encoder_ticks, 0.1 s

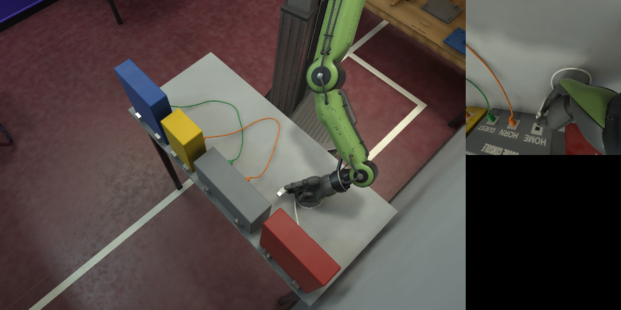R joints 9 46 50 -94 -59, 202 -672 55, -78 -62 -2, 5 -4 -100, 0, tips 15 36 124, 16 59 125, 7 45 63, -10 43 56. Torso joints 758. Camera 293 -1042 1029, -27 34 -90, 82 57 -3
2156,2568,2620,983,1377,0,15,36,124,16,59,125,7,45,63,-10,43,56,758

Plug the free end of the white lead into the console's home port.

2157,2566,2616,986,1377,0,19,67,110,22,29,110,7,45,64,-10,42,56,767
